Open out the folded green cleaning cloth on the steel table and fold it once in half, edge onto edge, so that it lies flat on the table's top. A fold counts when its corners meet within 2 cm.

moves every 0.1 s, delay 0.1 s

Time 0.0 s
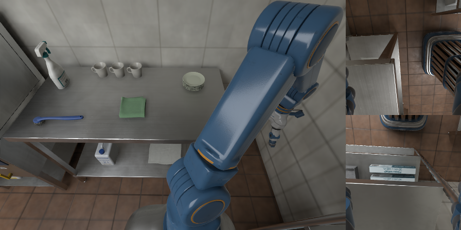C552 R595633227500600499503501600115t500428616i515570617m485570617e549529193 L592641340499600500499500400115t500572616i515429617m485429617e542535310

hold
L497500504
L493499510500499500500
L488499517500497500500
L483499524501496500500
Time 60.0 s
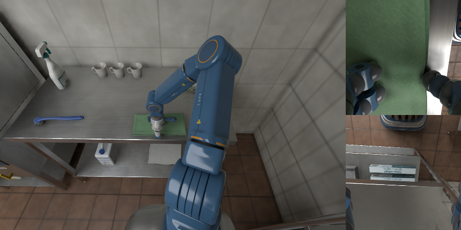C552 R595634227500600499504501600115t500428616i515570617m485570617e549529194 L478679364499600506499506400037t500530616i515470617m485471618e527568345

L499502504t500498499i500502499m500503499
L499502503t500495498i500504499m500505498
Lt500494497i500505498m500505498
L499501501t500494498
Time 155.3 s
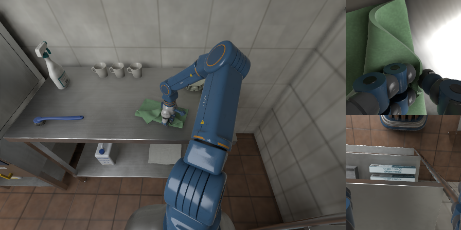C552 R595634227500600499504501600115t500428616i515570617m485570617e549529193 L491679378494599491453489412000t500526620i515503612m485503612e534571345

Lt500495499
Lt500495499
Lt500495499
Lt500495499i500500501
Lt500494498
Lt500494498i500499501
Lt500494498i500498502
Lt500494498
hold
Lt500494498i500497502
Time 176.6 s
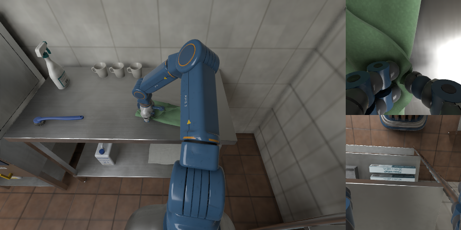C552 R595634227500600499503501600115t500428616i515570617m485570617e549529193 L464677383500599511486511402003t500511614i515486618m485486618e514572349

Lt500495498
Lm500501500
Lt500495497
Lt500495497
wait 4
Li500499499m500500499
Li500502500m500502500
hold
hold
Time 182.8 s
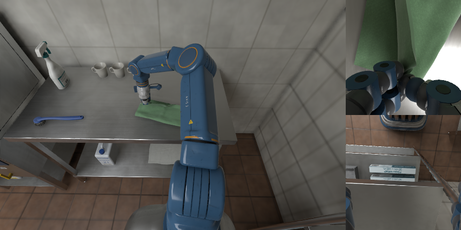C552 R595634227500600499504501600115t500428616i515570617m485570617e549529193 L460662398498600501514501401000t500505612i516491618m485493618e513576351

hold
hold
hold
L500500502500499499500
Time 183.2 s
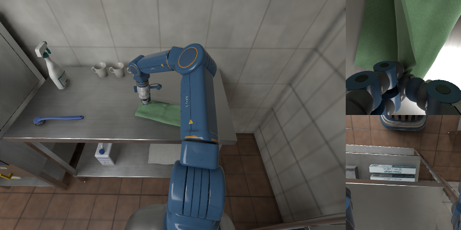C552 R595634227500600499504501600115t500428616i515570617m485570617e549529193 L460662398498600501514501401000t500505612i516491618m485493618e513576351

L499500504500497499500
L499501506499496500500
L499502508499495500500
L498503510499494500500i499502499
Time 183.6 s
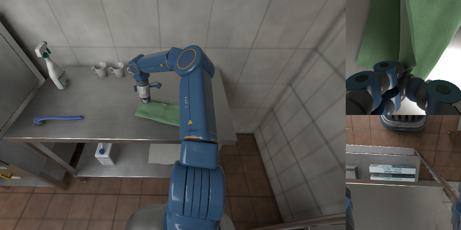C552 R595634227500600499504501600115t500428616i515570617m485570617e549529193 L460663401499600500520500402000t500505612i516491618m485493618e512579351

L497503511499494499500
L497504511499494499500
L498505510500493500500i499502499
L499505510499493500500
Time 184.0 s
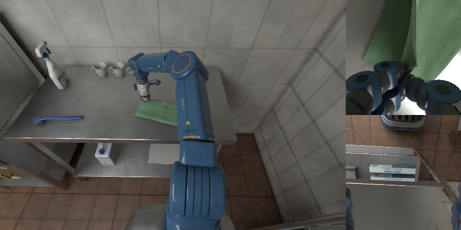C552 R595634227500600499504501600115t500428616i515570617m485570617e550529193 L459665405500600498529499404000t500505612i516492618m485493618e509584353

L499505509499494499500
L498507509499495499500i499502499
L499508509499495499500
L499507507499495499500
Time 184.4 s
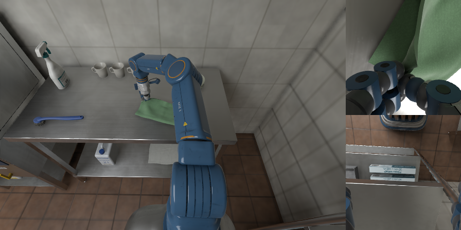C552 R595634227500600499504501600115t500428616i515570617m485570617e550529193 L458668409501600496538496407000t500505612i516492618m485493618e504590354

L500507506499496500500
L499505504499497500500i499502499
L499503503500498500500
hold
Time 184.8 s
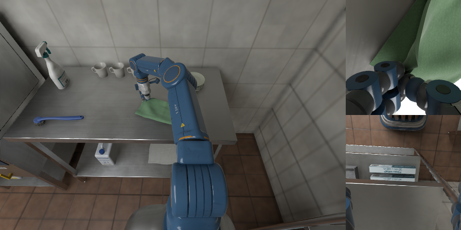C552 R595634227500600499503501600115t500428616i515570617m485570617e549529193 L458670411501600495542495409000t500505612i516492618m485493618e501594354

L500501500500499500500
hold
hold
hold
L499500501t500511505i499495500m500496500
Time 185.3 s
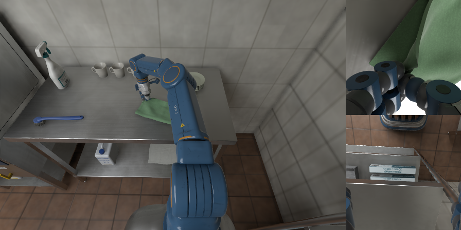C552 R595634227500600499503501600115t500428616i515570617m485570617e549529193 L458671411502600495543495410000t500505612i516492618m485493618e501594354

L498502503t500520505i499485499m500489500
L498503505t500526504i499480500m500484501
L498502506t500519501i500481501m500482501
L497502506t500510500i500487500m500484500
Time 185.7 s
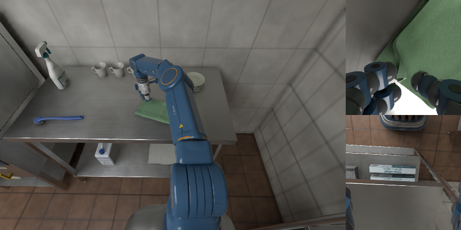C552 R595634227500600499504501600115t500428616i515570617m485570617e549529193 L457671413501600495543495410024t500527616i515478617m485482618e498597354

L497502506i500493500m500490499
L497501506i500497500
L498501504
L499501502
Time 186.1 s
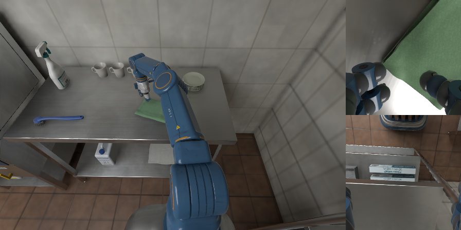C552 R595634227500600499504501600115t500428616i515570617m485570617e550529193 L456672416501600495543495410035t500530616i515472617m485472617e494601353

hold
hold
hold
L500493499501501500500t500505500i500495500m500494500
L501485498501503500500t500511500i500489500m500489500
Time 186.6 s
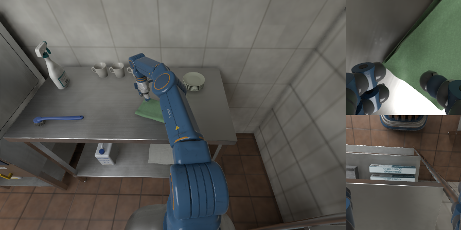C552 R595634227500600499503501600115t500428616i515570617m485570617e549529193 L456672416502600495543495410036t500530616i515472618m485472617e494600353

L503476495502504501500t500516500i500484500m500484500
L506472490503505502500t500518500i500481500m500481500e531468501
L510472485502507502500t500519500i500480500m500480500
L513474481501509501500t500520500i500479500m500479500
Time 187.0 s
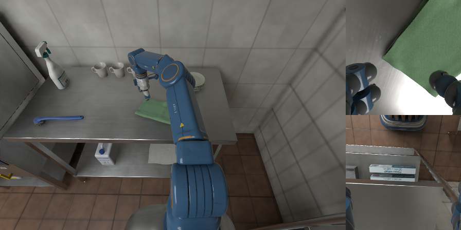C552 R595633227500600499504501600115t500428616i515570617m485570617e549529193 L458661413500600499536499407068t500546616i515456618m485456618e506586353

L517476476500510500500t500520500i500481500m500481500
L522479471500510500500t500517499i500485500m500485500
L526480469500510500500
L528481468499510500500t500506499i500493499m500493499
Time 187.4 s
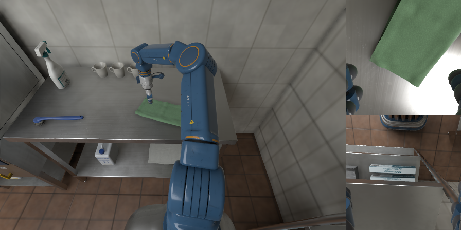C552 R595633227501600499503501600115t500428616i515570617m485570617e549529193 L467651401499600501522501402111t500568617i515434618m485435618e519568347

L528484469499510500500e526466480
L527486470499510500500
L526488472499511500500
L526490473499512500500
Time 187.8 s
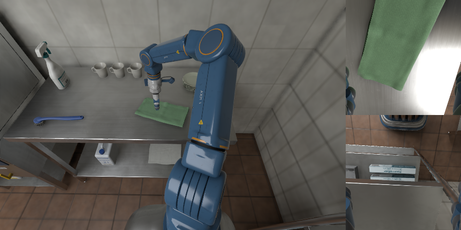C552 R595634227501600499503501600115t500428616i515570617m485570617e550529193 L479645387499600500506500400115t500572616i515429617m485429617e528553337

L526491473499513500500
L526492472499513500500
L527492473500513500500
L527492475500513500500
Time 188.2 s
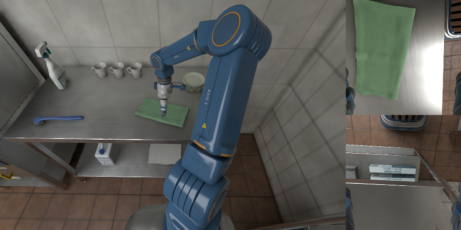C552 R595634227500600499503501600115t500428616i515570617m485570617e549529193 L491641375499600500486500401115t500572616i515429617m485429617e530540324

L528493475499513500500e501479471
L528495475499513501500
L526497477500512500500
L523497480500510500500
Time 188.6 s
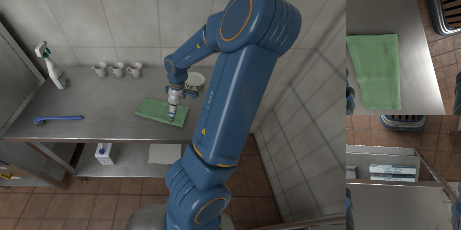C552 R595633227500600499503501600115t500428616i515570617m485570617e549529193 L503638364499600500466500406115t500572616i515429617m485429617e529530312

L517498484499507500500
L512499489499505500500
L506500495
hold
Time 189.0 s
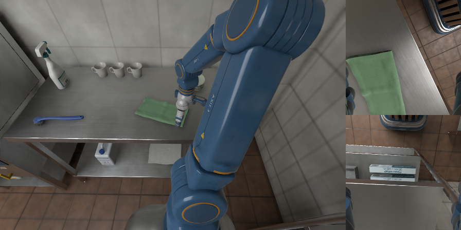C552 R595633227500600499503501600115t500428616i515570617m485570617e549529193 L510637358499600500457500410115t500572616i515429617m485429617e530528307

hold
hold
hold
hold
